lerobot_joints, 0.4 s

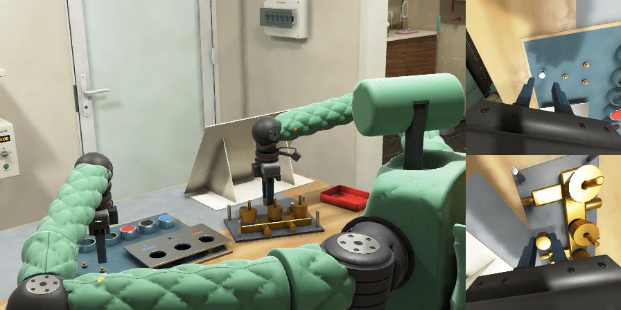R joints 120 63 -112 130 -77 85 -163, 578 -276 68, 0 0 -100, -73 68 0, 27. L joints 96 56 -85 113 97 -98 105, 709 271 87, 0 0 -100, 74 -68 0, 35. Torso joints 500. Camera -335 1214 737, 55 -79 -29, -83 -56 -3
{"right_j1.pos": 119.8, "right_j2.pos": 62.9, "right_j3.pos": -112.2, "right_j4.pos": 130.1, "right_j5.pos": -77.4, "right_j6.pos": 85.0, "right_j7.pos": -162.8, "right_grip.pos": 25, "left_j1.pos": 96.1, "left_j2.pos": 55.7, "left_j3.pos": -85.1, "left_j4.pos": 112.6, "left_j5.pos": 96.8, "left_j6.pos": -97.6, "left_j7.pos": 105.0, "left_grip.pos": 32, "t1.pos": 499.7}

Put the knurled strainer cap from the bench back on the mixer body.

{"right_j1.pos": 121.9, "right_j2.pos": 66.3, "right_j3.pos": -110.7, "right_j4.pos": 132.0, "right_j5.pos": -75.4, "right_j6.pos": 88.0, "right_j7.pos": -162.8, "right_grip.pos": 1, "left_j1.pos": 95.8, "left_j2.pos": 55.7, "left_j3.pos": -85.3, "left_j4.pos": 112.8, "left_j5.pos": 96.4, "left_j6.pos": -97.2, "left_j7.pos": 105.0, "left_grip.pos": 32, "t1.pos": 506.2}
